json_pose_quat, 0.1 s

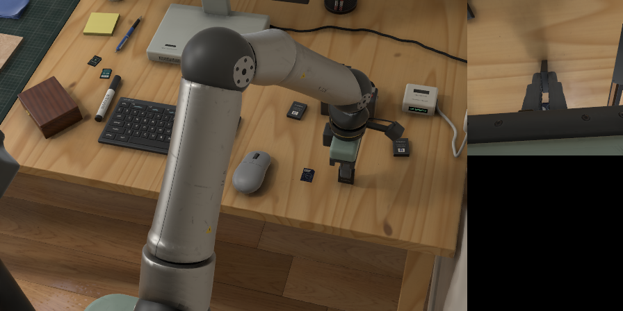R 511 -168 784, 0 0 -100, -100 0 0, 8. Camera -358 -312 1934, 58 25 -78, 29 -95 -10
{"arm": {"position": [0.511, -0.168, 0.784], "rotation": [0.002, 0.707, -0.707, 0.001], "gripper": 0.008}}

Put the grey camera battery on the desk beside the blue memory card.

{"arm": {"position": [0.511, -0.169, 0.784], "rotation": [0.000, 0.707, -0.707, 0.000], "gripper": 0.000}}
